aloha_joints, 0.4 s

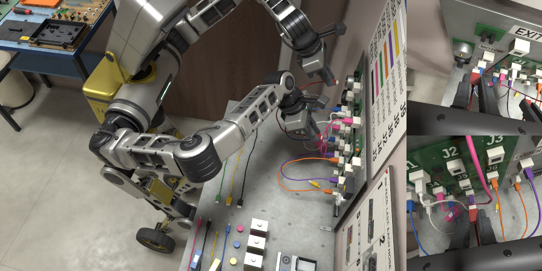R joints 115 12 -102 85 -98 75 -106, 554 4 170, 57 1 -82, 2 -100 0, 15. L joints 126 33 -106 91 -91 77 -116, 562 154 241, 57 6 -82, 10 -99 0, 15. Torso joints 330. Base. Camera 491 -594 939, -25 54 -81, 94 32 -8
[2.193, 0.569, -1.848, 1.586, -1.594, 1.350, -2.032, 0.14, 2.003, 0.202, -1.782, 1.481, -1.719, 1.301, -1.846, 0.14, 0.330, 0.000, 0.000, 0.000]

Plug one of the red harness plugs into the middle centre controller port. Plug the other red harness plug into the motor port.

[2.129, 0.521, -1.859, 1.544, -1.632, 1.289, -2.039, 0.00, 1.928, 0.158, -1.802, 1.352, -1.751, 1.222, -1.941, 0.00, 0.330, 0.000, 0.000, 0.000]
